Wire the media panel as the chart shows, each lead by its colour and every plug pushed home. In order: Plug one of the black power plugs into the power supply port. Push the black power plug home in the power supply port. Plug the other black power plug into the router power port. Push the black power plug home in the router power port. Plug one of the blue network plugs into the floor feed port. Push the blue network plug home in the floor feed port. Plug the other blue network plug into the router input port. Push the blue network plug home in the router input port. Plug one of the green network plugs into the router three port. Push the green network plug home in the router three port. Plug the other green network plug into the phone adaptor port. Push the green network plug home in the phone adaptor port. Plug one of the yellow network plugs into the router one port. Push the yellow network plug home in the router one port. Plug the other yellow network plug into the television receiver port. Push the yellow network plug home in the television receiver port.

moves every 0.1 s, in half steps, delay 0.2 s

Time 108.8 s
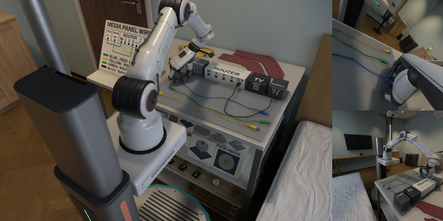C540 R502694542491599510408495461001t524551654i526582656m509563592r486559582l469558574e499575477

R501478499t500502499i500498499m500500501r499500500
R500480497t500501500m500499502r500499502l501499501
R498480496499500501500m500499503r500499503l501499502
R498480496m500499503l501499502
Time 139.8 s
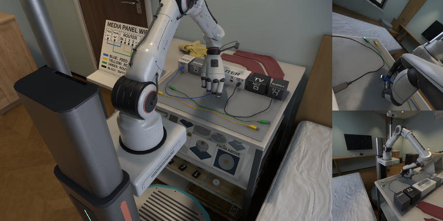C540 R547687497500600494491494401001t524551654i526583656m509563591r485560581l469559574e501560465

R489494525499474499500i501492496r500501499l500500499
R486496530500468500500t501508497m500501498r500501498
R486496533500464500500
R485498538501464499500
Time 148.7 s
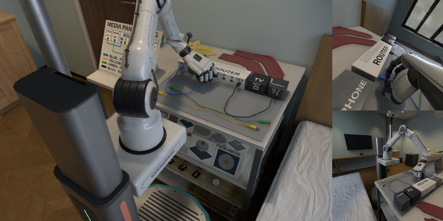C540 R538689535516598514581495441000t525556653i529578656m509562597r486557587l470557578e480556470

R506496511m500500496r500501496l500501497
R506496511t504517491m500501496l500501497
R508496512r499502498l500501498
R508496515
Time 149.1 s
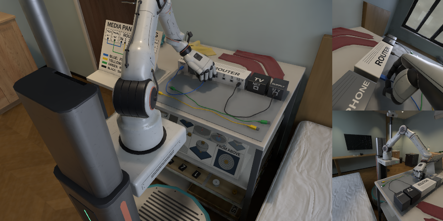C540 R538689536516598514581495441000t523557653i526578656m509562592r486558582l469559574e480557471

R508496515
Rm500501499r500502499
hold
hold
R506496511
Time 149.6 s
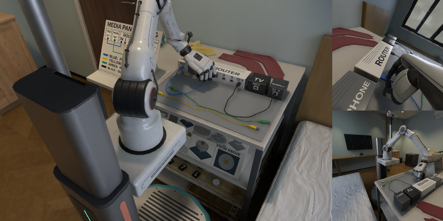C540 R538689536517598514581495441000t523557653i526578656m509564589r486561580l469559572e480557471

R503496508
R503496506
R501494501
R500494497
R498496496
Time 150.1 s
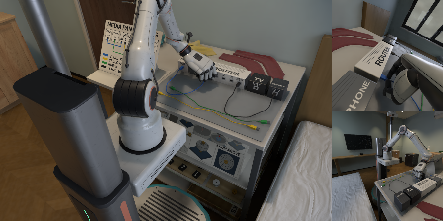C540 R538689536517598515581495441000t523557653i526578656m509564589r486561580l469559572e480556471

hold
R498498496
hold
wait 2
R500498494
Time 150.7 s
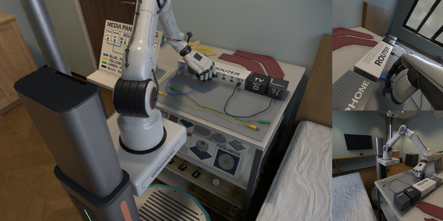C540 R538688536516598514581495442000t524557653i526578656m509564589r486561580l469559572e480556470

R498498493
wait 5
Rt502515492i503484490m500500501r500499501l500500501
R498498496t501505497i501494496m500500503r499500504l501499502
R500498497t500492501i499507499m500498512r500497507l501498506
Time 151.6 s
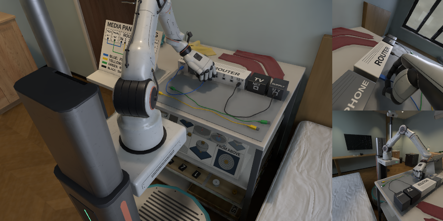C540 R538688535516598514581495442000t525556653i527577656m509564589r486561580l469559572e480556470

Rt499488501i497511500m500500511r500497511l501497507
R501496496t500488502i498512501m500499505
R501492496t500494501i499506501m500500503r500499506
R500486494m500500503l501500502
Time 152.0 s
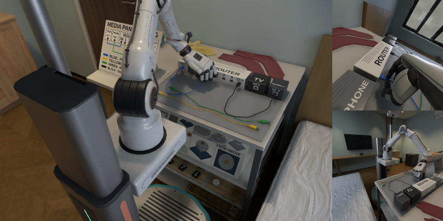C540 R538688535516598514581495442009t524546654i525588656m509563600r486558591l469556580e480556470

R495480493i500499500l501500502
R492474490m500500503l500500502
R494470489l500500503
R500474482499504501500
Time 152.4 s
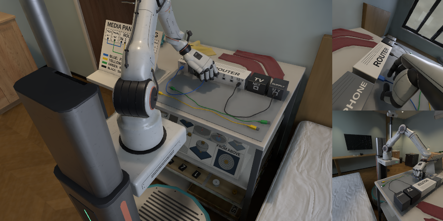C540 R537684534516598515581495442011t524544655i525590657m509563603r486557594l470556582e479553468

R507480474496510504500m500499501
R514480464492518506500
R516480458492522506500
R511486470494514503500
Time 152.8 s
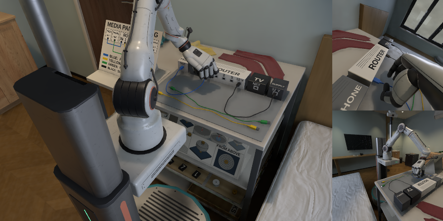C540 R538680529515598510577495436010t524544655i525589657m509562605r486557594l469556584e480550465

R505494486
hold
hold
R515498468500514503500
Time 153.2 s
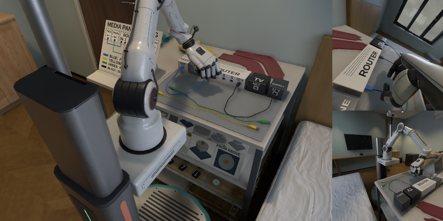C540 R540678525514599507573495432010t524544655i525589657m509561605r486557594l469556584e481550464

R532498437499530504500
R546496425497534506500
R550494427497534506500
R553496424497534503500
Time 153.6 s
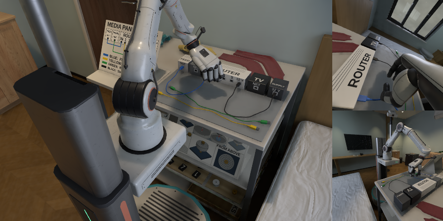C540 R546678514512599504560496420010t524544655i525589657m509561605r486557594l469556584e486549462

R554498419497534503500
R557500422496534504500
R560500428496534504500
R560500430496534504500
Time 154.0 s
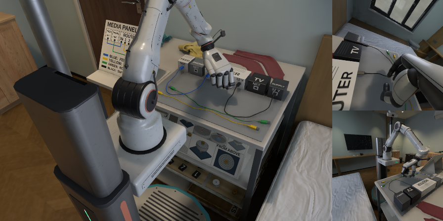C540 R557678497509600500538497408010t524544655i525589657m509561605r486557594l469556584e494549458

R556498429497534503500
R556500429497534503500
R554502431496534504500
R550504429497534503500
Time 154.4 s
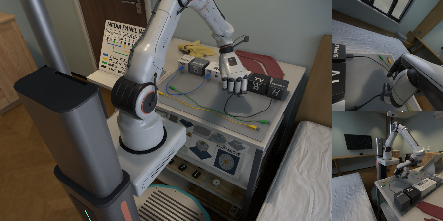C540 R570678482505600497513496401010t524544655i525589657m509561605r486557594l469556584e505552454

R544506427497532503500
R540514429499530501500
R538524432499528501500
R535530432500526500500
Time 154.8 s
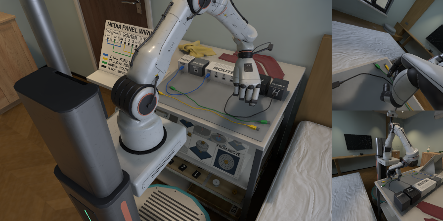C540 R580680466501600495488495401010t524544655i525589657m509561605r486557594l469556584e515556449

R533532433500524500500
R526524448500518500500
R517514467500512500500
R506504484
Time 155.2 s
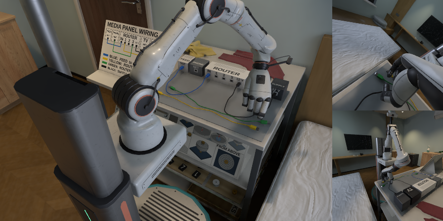C540 R587686453499600495471495405010t525544655i525589657m509561605r486557594l469556584e524561444

hold
hold
hold
hold
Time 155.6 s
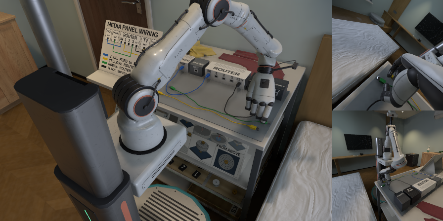C540 R588687451499600495469495405010t524544655i525589657m509561605r486557594l469556584e525562444

hold
hold
R497498500
hold
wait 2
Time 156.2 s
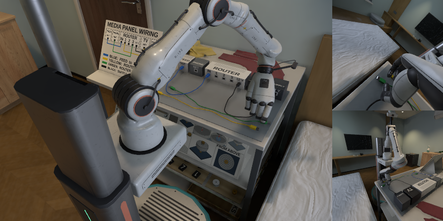C540 R588687451499600495469495405010t524544655i525589657m509561605r486557594l469556584e525562444

R498504496500502500500
R497508492500504500500
R497514492500506500500
R498518493500506500500
R498522496
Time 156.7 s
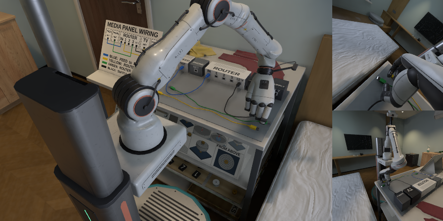C540 R588690450499600494466494406010t524544655i525589657m509561605r486557594l469556584e526563443

R500522497
R500518500
R500512500
hold
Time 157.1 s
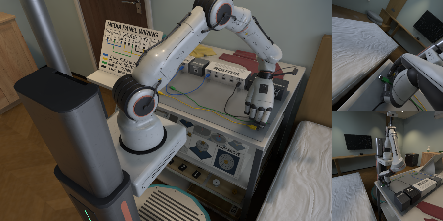C540 R588694450499600494465494407010t524544654i525589657m509561605r486557594l469556584e528566444

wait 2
Rt500504500i500495500
R499504499
Ri500495500
Rt500502501i500496501
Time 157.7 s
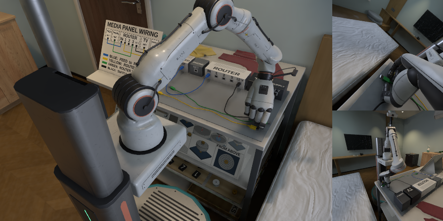C540 R588695450499600494465494407005t524547654i525586656m509561605r486557594l469556584e528566444

Rt500502501i500496501
Rt500502501i500496501
Rt500499500i500500501
Rt500502499i500498499m500501499r500500499l501500499
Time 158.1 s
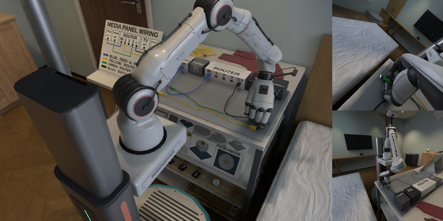C540 R588694450499600494465494407001t524549655i526582657m509561605r486557594l469556584e528566444

Rt501504498i501496498m500500496r500500496l501501496
Rm500500495
Rm500500495r500500496l501501496
Rt500503500m500500495r500500496l500501497
Rm500500496r500501496l500501497
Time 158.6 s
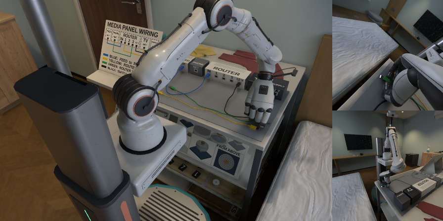C540 R588695450499600494465494407000t525550653i526581656m509562600r486557589l470557580e528567444

Rm500500496r500501496l500501497
Rm500500496r500501496l500501497
hold
Rm500501497r499502498l500500498
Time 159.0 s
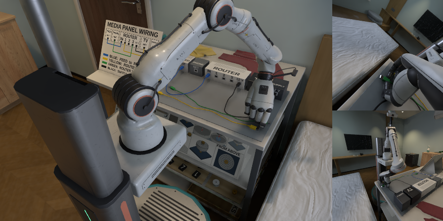C540 R588695450499600494465494407000t524550654i526581656m509562594r486558584l469559576e528567444

hold
hold
R497498497
R497492497
R499484499
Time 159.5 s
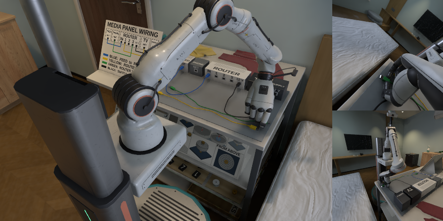C540 R588695450499600495465495407001t524550654i526581656m509563591r485560582l469559574e528566444

R500478500
R499480499
R496482499
R499482499
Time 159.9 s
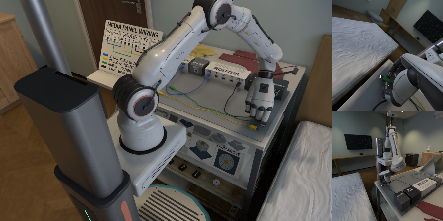C540 R588691450499600494465494407001t524549654i526581656m509563591r485560582l469559574e527564444

R499482499
R499484499
R499488499
hold
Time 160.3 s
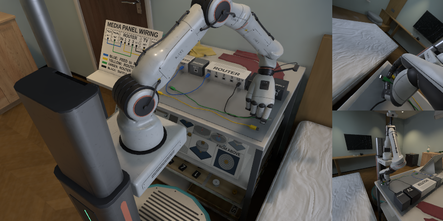C540 R588688450499600495465494407001t524550654i526581656m509563591r485560582l469559574e526562443

hold
hold
R503486508500496500500t501506498i501494498r500501499l501500500
R509474517500492500500t501508496i501492496
R517462526500488500500t501508496m500501499r500501498l501500499
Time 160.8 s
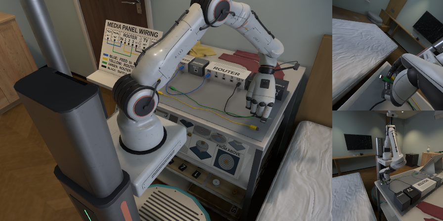C540 R588686450499600494466494406001t524550654i526581656m509563591r485560582l469559574e525562443

R522456533499486501500t501509497i501491496m500501498
R529454548497480500500r500501498l500501499
R537456560499476499500l500501499
R538460569500472500500
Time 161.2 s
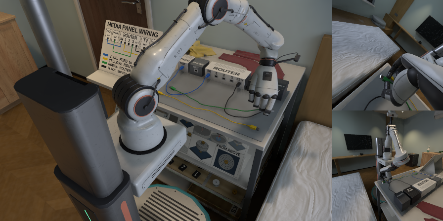C540 R593678456499600494475494404000t524550654i526580656m509564590r486561581l469559573e524562446

R535464569500472500500
R523474564501470499500
R510484555501470499500
R493490553501468499500
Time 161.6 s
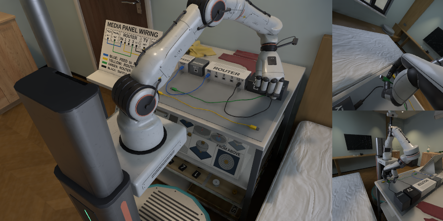C540 R601670471499600493495493400000t524550654i526580657m509564589r486561580l469560572e523566452

R476492554501466499500
R460492553501464499500
R450492555501464499500
R445494555501466499500
